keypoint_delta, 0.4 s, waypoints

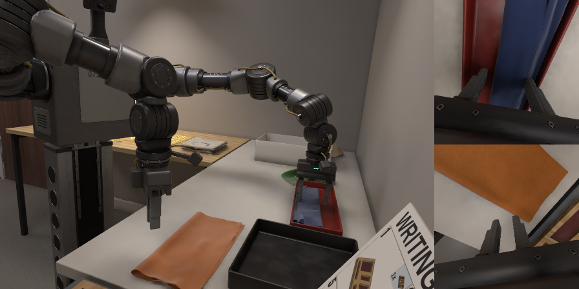R -118 291 555, 0 100 0, 39 0 -92, 22. L 318 348 843, 2 100 -1, -95 2 31, 66. Base. Camera 1161, 1 22 98, 100 -5 0

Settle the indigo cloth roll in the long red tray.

R500500500 L500514500500500499500499499
